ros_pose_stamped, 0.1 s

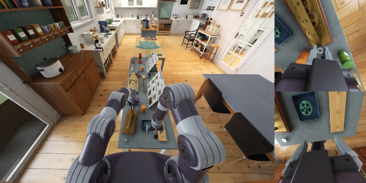R 323 -131 134, 0 0 -100, 0 -100 0, 94. L 576 50 103, 0 0 -100, 69 73 0, 25. Base. Camera 25 0 868, 72 0 -70, 0 -100 0
right_pose: {position: {x: 0.3234, y: -0.1307, z: 0.1341}, orientation: {x: -1.000, y: 0.001, z: 0.001, w: 0.001}}
right_gripper: {position: 0.0937}
left_pose: {position: {x: 0.5764, y: 0.0496, z: 0.1030}, orientation: {x: 0.369, y: 0.930, z: -0.002, w: 0.000}}
left_gripper: {position: 0.0250}
base: {forward: 0.0000, left: 0.0000, turn_left: 0.000}

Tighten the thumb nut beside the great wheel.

right_pose: {position: {x: 0.3234, y: -0.1308, z: 0.1341}, orientation: {x: -1.000, y: 0.001, z: 0.001, w: 0.001}}
left_pose: {position: {x: 0.5765, y: 0.0494, z: 0.1029}, orientation: {x: 0.448, y: 0.894, z: -0.002, w: -0.001}}
left_gripper: {position: 0.0202}
base: {forward: 0.0001, left: -0.0001, turn_left: 0.000}
